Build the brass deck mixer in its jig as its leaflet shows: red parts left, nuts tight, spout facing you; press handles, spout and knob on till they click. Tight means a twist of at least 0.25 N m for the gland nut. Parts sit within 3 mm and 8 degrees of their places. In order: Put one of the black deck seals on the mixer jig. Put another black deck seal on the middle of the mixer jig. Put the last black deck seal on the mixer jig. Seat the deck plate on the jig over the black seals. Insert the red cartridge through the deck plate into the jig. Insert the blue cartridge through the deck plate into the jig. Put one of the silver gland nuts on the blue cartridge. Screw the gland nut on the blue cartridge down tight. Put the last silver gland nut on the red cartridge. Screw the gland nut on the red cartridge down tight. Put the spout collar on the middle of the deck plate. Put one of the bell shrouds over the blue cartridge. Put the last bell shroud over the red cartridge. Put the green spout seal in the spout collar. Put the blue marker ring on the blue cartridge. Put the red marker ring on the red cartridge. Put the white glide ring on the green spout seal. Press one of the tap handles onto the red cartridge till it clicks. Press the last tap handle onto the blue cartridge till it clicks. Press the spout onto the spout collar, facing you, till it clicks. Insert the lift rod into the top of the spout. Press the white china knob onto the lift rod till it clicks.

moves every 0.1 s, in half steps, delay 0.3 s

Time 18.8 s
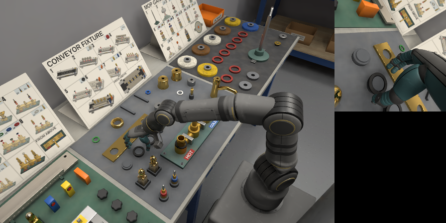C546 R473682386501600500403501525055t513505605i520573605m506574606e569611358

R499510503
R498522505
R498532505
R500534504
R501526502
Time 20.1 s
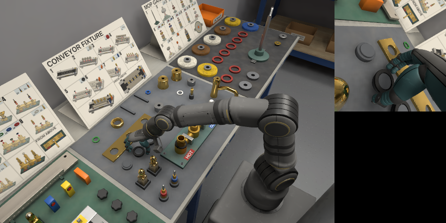C546 R473688387500600500403500525048t513508605i520569605m506569606e567612358

Rt500505499i499497499m500496499
Rt501510498i499496499m500495498
Rt501511499i499495500
Rt501512499i500494500m500494499
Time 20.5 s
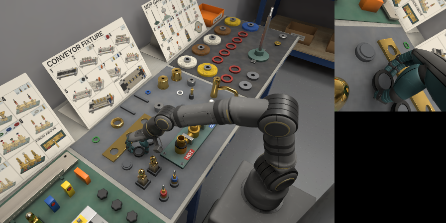C546 R473688387500600500403500525040t513511605i520564605m506564606e567612358

Rt500511499m500494499
hold
Ri499494499
hold
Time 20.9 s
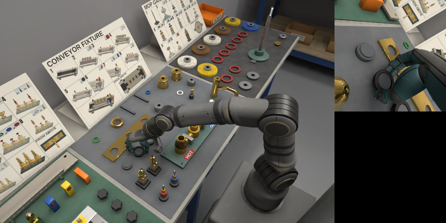C546 R473688387500600500403500525038t513513605i520564606m506563605e567612358

hold
R504472503
R511446506
R536424516499506503500
